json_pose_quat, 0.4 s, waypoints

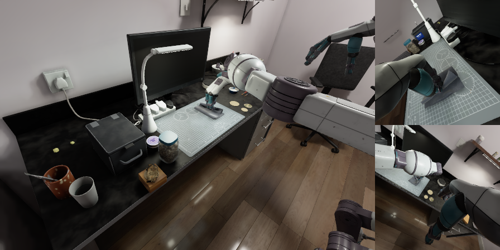R 571 -108 336, 0 0 -100, 100 0 0, 119, tips 21 -14 152, 30 130 154, 6 130 155. L 962 86 36, 0 0 -100, 0 -100 0, 0, tips 22 -49 154, 32 -64 155, 5 -59 154. Camera 498 785 530, 53 -59 -61, -71 -70 6
{"right": {"position": [0.571, -0.108, 0.336], "rotation": [0.000, 0.707, 0.707, 0.000], "gripper": 0.119, "thumb": [0.021, -0.014, 0.152], "index": [0.030, 0.130, 0.154], "middle": [0.006, 0.130, 0.155]}, "left": {"position": [0.962, 0.086, 0.036], "rotation": [0.001, -1.000, 0.001, 0.002], "gripper": 0.000, "thumb": [0.022, -0.049, 0.154], "index": [0.032, -0.064, 0.155], "middle": [0.005, -0.059, 0.154]}}

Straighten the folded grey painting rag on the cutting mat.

{"right": {"position": [0.570, -0.109, 0.336]}, "left": {"position": [0.966, 0.074, 0.033], "rotation": [0.001, -1.000, 0.015, 0.002], "gripper": 0.023, "thumb": [0.022, -0.036, 0.153], "index": [0.029, -0.081, 0.155], "middle": [0.006, -0.080, 0.154]}}
